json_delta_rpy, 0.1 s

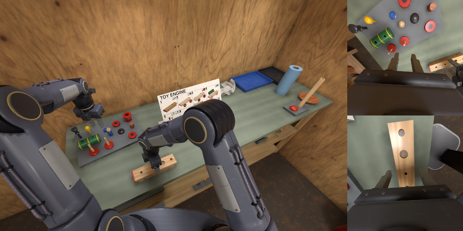R 376 134 67, 0 0 -100, -86 -50 0, 76. L 484 426 217, 0 0 -100, 2 -100 0, 33. Base. Camera 53 9 769, 69 6 -72, 9 -100 0

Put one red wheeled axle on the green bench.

{"right": {"position": {"x": -0.1, "y": 0.1, "z": -7.8}}}
